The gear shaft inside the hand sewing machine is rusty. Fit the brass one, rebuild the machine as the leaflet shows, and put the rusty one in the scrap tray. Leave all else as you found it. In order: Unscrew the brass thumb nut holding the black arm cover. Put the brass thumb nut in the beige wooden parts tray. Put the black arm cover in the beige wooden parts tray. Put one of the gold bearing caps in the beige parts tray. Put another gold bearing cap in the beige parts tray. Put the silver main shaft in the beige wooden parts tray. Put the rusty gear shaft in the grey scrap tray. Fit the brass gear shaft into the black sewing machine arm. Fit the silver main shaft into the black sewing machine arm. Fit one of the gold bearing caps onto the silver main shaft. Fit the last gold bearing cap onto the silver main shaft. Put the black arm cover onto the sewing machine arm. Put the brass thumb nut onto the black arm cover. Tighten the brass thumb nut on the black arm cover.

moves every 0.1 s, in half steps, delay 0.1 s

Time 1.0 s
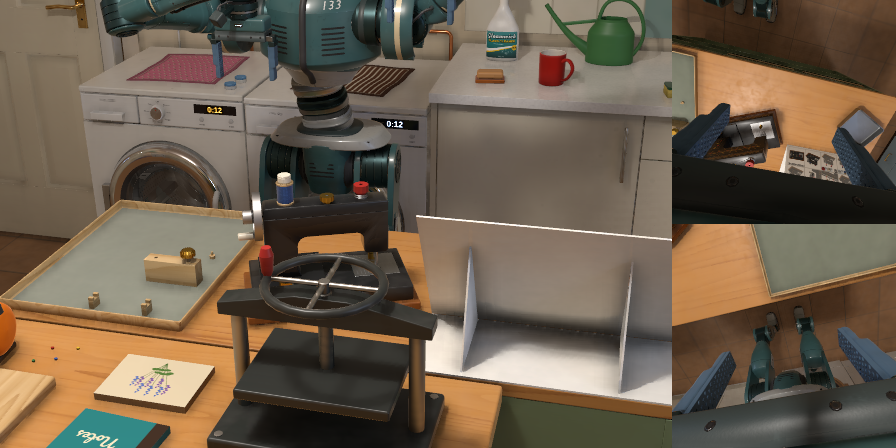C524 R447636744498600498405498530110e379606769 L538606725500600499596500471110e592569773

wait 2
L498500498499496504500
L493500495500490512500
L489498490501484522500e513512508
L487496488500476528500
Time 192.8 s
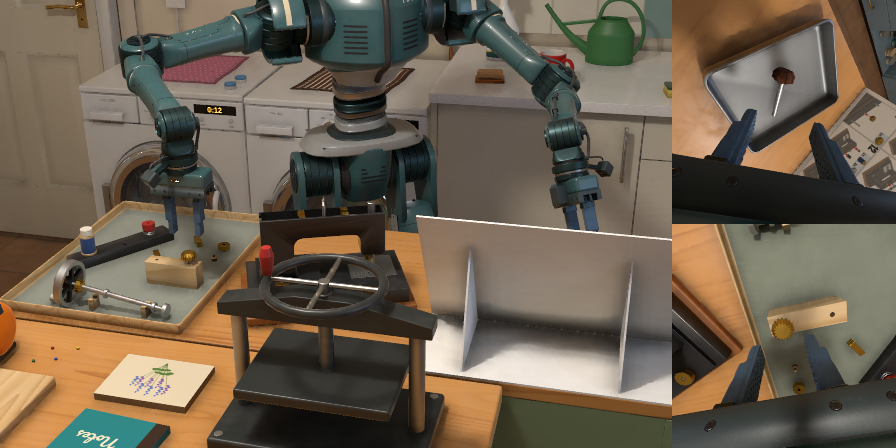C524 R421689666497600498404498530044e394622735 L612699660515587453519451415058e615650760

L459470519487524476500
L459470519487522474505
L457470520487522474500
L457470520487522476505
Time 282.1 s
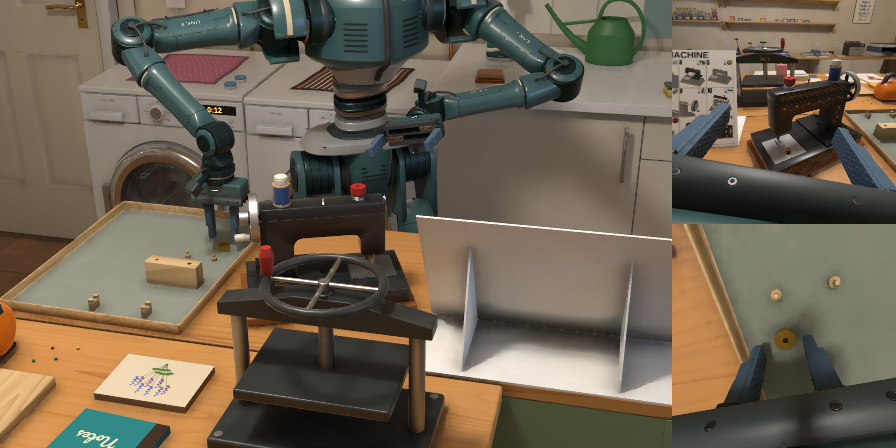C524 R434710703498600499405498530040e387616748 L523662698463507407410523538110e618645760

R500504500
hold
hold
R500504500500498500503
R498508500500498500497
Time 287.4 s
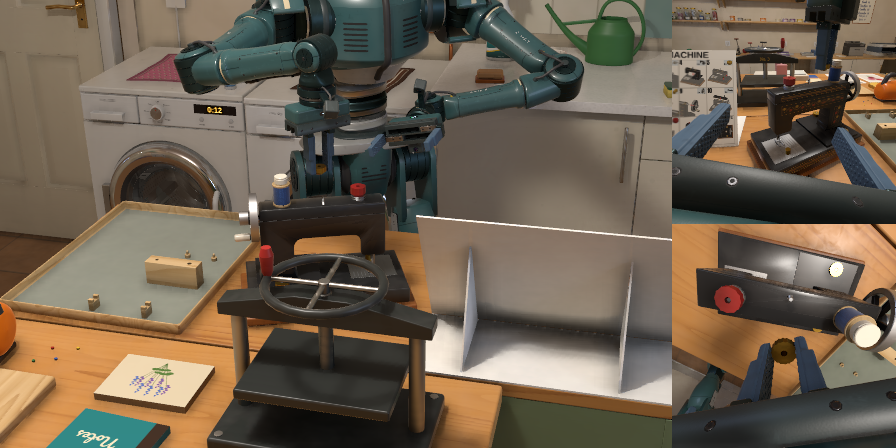C524 R487656658500600498414498449024e430620704 L523662698463507407410523538110e618645760

R505514460
R501518478498498500500
R501518492
R500516498
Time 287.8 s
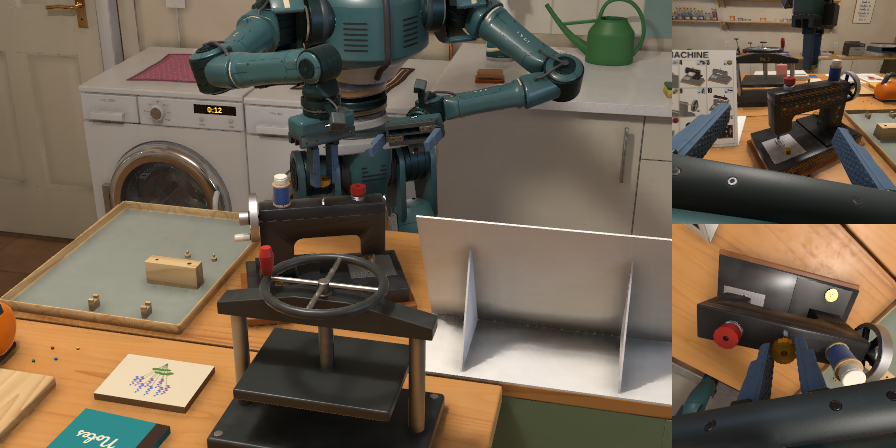C524 R489659649500600497416498446024e436619702 L523662698463507407410523538110e618645760

R500512500
hold
hold
hold
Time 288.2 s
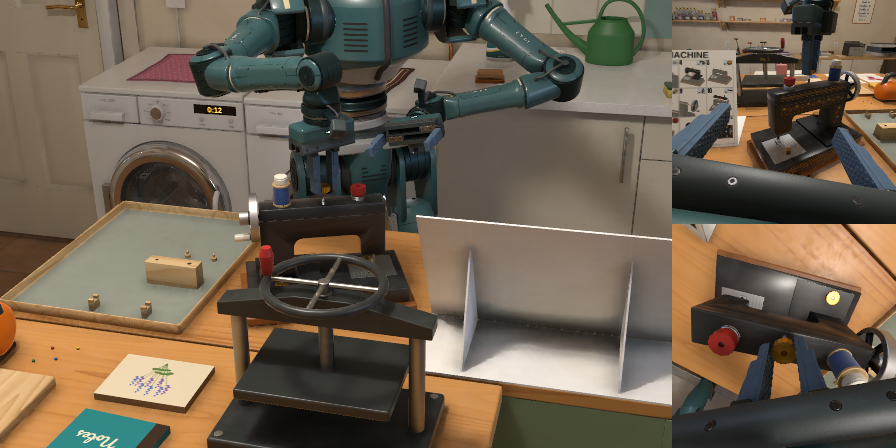C524 R489661649500600497416498446024e436620702 L523662698463507407410523538110e618645760

R500502500
hold
R498504500
R498506500
R498506500
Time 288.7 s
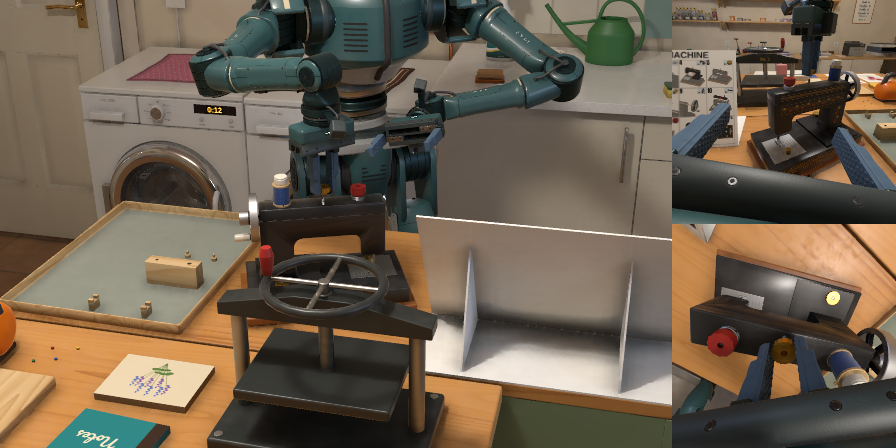C524 R489662649500600497416498446024e436621702 L523662698463507407410523538110e618645760

R500504500
R500504500
hold
R500502502
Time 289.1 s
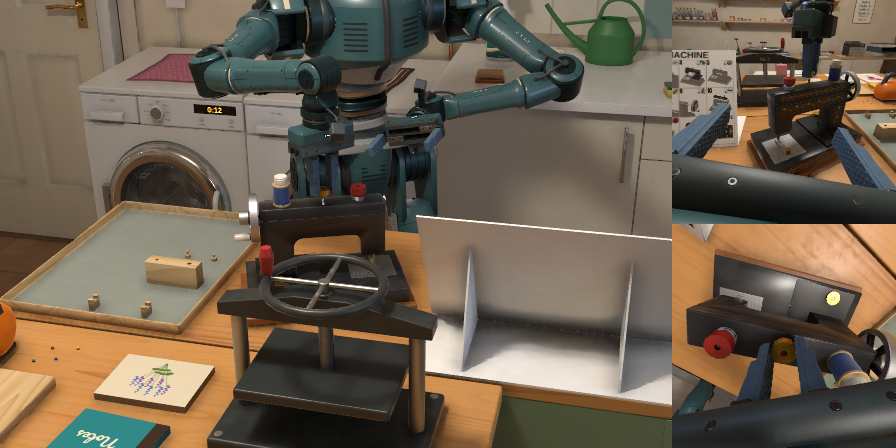C524 R488663649500600497416498446024e436621702 L523662698463507407410523538110e618645760

hold
R500500500
hold
hold
R500500500
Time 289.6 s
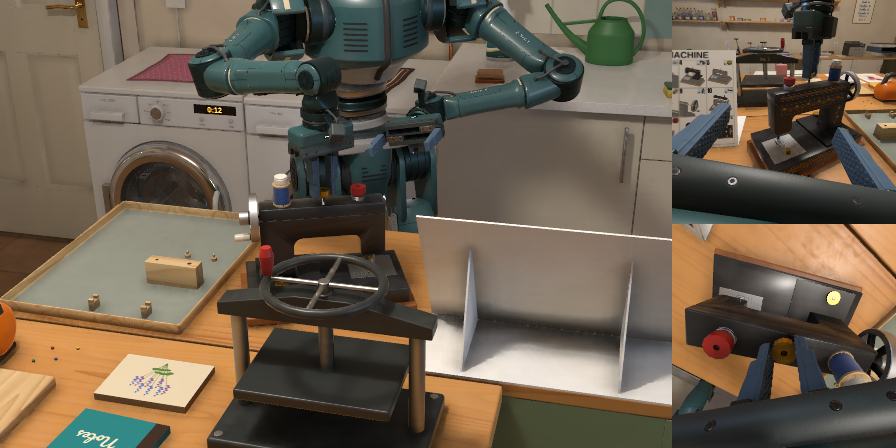C524 R488663649500600497416498446024e436621702 L523662698463507407410523538110e618645760

R500502500
R500506500
R502508500
R502508500
R502508500
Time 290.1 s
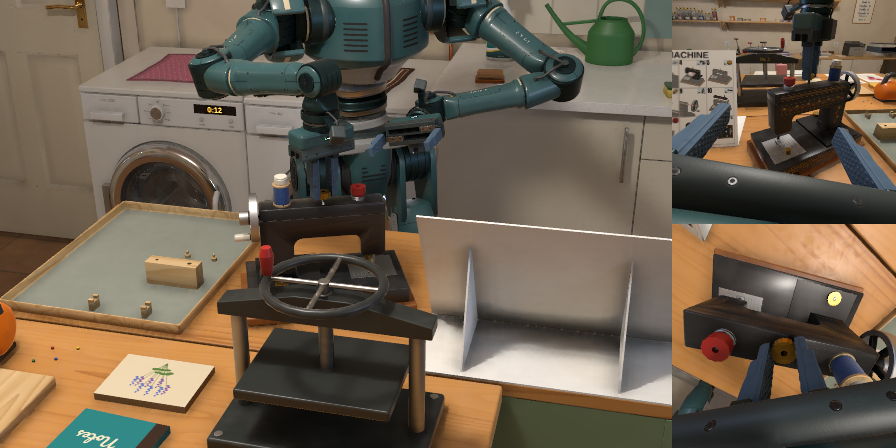C524 R489664649500600497416498446024e436622702 L523662698463507407410523538110e618645760

R502506500
R502504502
hold
R500502502
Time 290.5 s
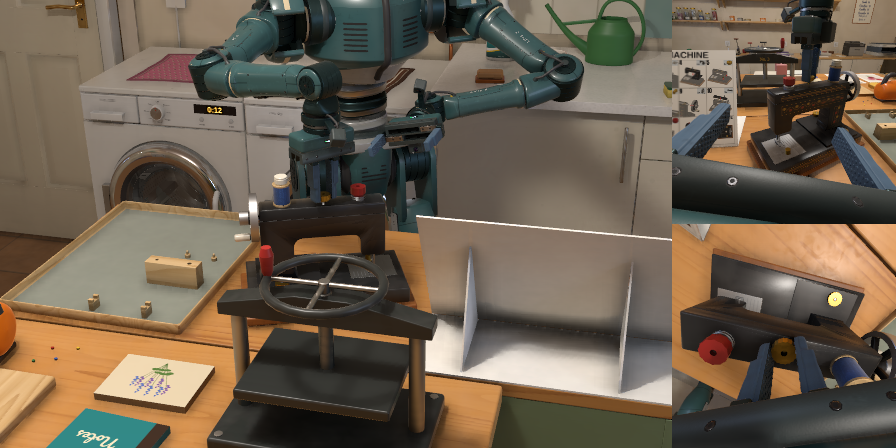C524 R488666649499600496416498446024e436622702 L523662698463507407410523538110e618645760

hold
hold
hold
R502500500500514500500
R502500500500528500500
